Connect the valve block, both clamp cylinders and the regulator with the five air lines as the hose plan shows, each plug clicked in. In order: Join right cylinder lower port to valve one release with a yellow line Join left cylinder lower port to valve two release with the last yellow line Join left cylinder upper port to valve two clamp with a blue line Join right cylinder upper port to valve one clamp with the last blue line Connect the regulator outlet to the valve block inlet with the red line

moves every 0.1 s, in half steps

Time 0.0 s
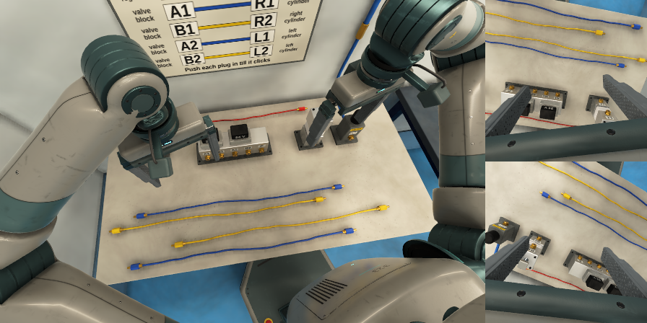C567 R554612316500600500410500456128e621584351 L468613294500600500410500456128e413584243

R501498498 L501498498
R501494498 L501494498
R501484498e499490502 L502484497e500488503
R502468497e499472502 L502468497e500472503
R502450497e499456502 L502450497e500454503
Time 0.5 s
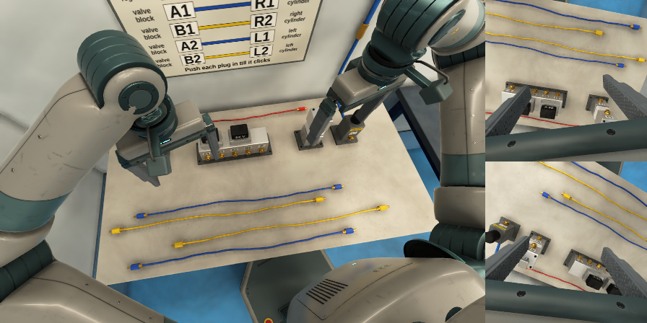C567 R554610317500600500410500456128e620582351 L468611294500600500410500456128e413582243

R502436497e497444500 L502436497e502444504
R502432497e497442500 L501430498e503440502
R501436498e497444500 L501436498e502442504
R501440498e499446502 L501440498e500444503
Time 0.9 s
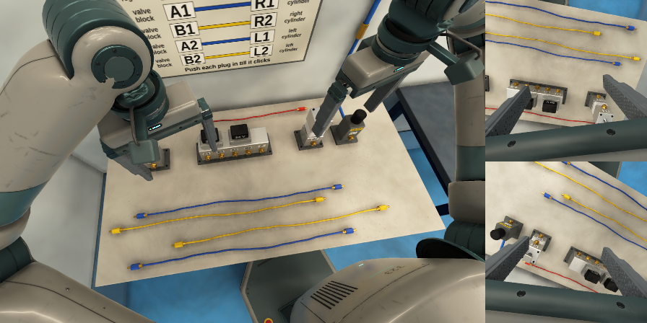C567 R554599316500600500410500456128e620572351 L469600294500600500410500456128e413572243

R501440498e499446502 L501440498e500444503
R501440498e499444502 L501440498e500444503
R502440497e499444502 L502438497e500444503
R502440497e499444502 L502440497e500444503
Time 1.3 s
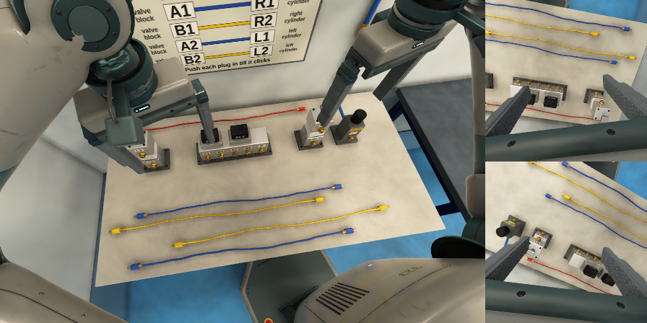C567 R554589316500600500410500456128e620562351 L468591294500600500410500456128e413562243

R501444498e499446502 L502442497e500446503
R501452498e500452503 L501452498e499452502
R501468498e500468503 L501468498e499466502
hold
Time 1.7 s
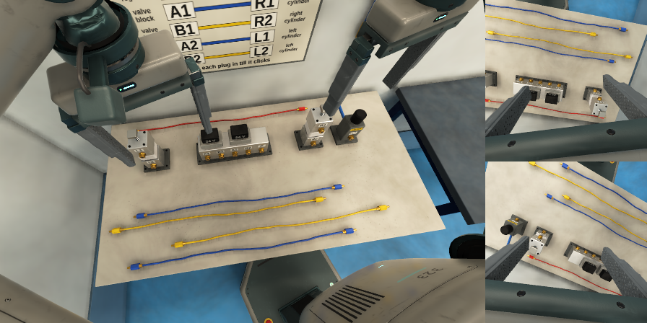C567 R554581316500600500410500456128e621553351 L469582294500600500410500456128e413554243

hold
hold
hold
B498502498
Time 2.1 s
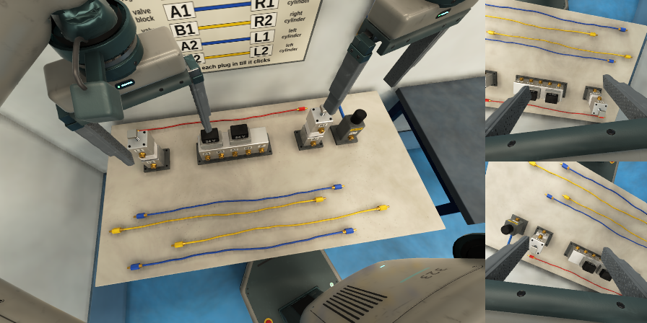C567 R554581317500600500410500456128e621553351 L468582294500600500410500456128e413553243

B491508490
B481517478
B471526467
R499492484 B463534458
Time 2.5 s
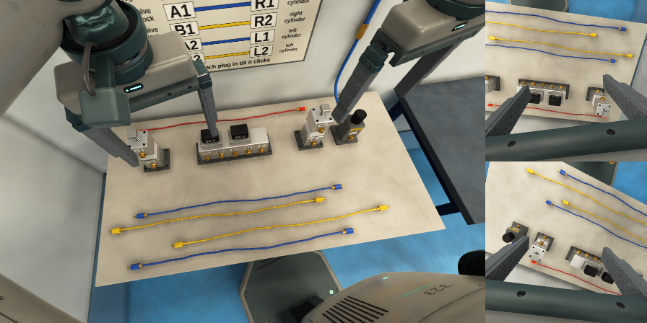C567 R559581309500600499408499461128e626552339 L472582291500600499408500461128e413553242

B458540452
B455543448
B456543448
B458540450
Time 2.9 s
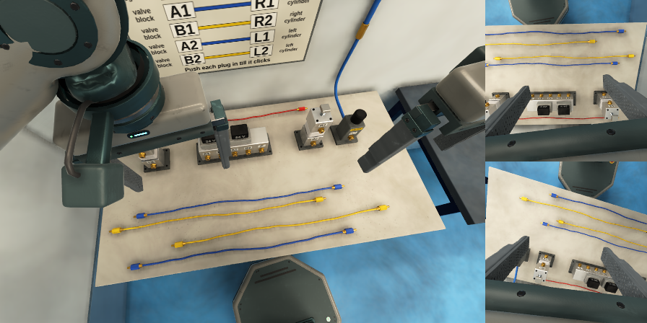C567 R565580283500600500403500475128e637552304 L476582278500600500403500475128e411553240

B463535456
B470528465
B479519475
B489509487
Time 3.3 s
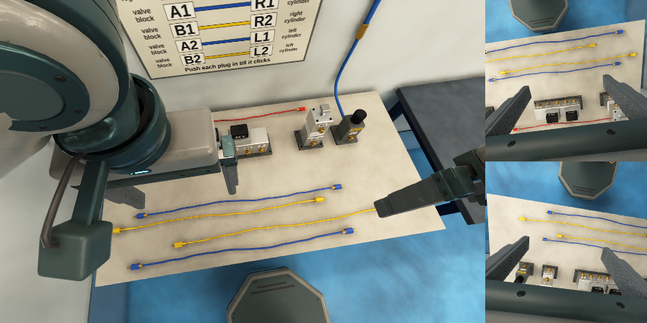C567 R567580265500600500401500486128e641553279 L478582270500600500401500486128e410553240

hold
hold
L504498501
hold
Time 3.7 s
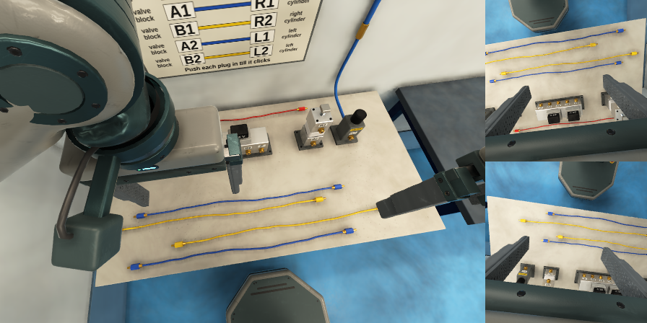C567 R568581266500600499401500486128e642553277 L480582272500600499401500486128e411553240

hold
hold
hold
hold
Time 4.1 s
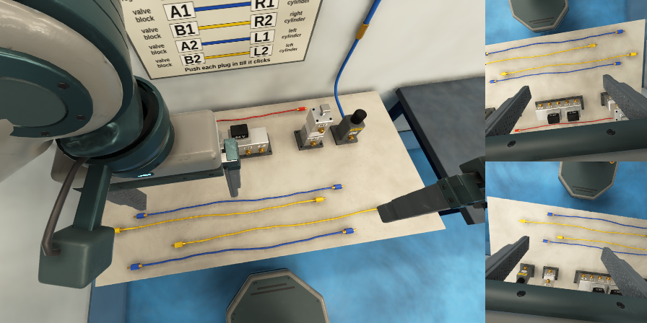C567 R568580265500600500401500486128e642552277 L479582270500600500401500486128e410553240

hold
hold
hold
hold
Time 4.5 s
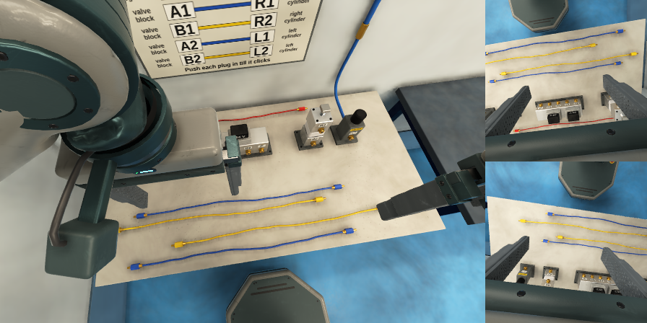C567 R568581265500600500401500486128e642552277 L479582271500600500401500486128e410553240

R500522503502510501460e517496490 L480522497502490501460e477500478
R500550513503522500460e534490481 L457550498503478500460e453498449
R500578520504534501460e545486474 L433578499504466501460e433494419
R499590524506540499460e542488474 L420588497504460501460e428506416
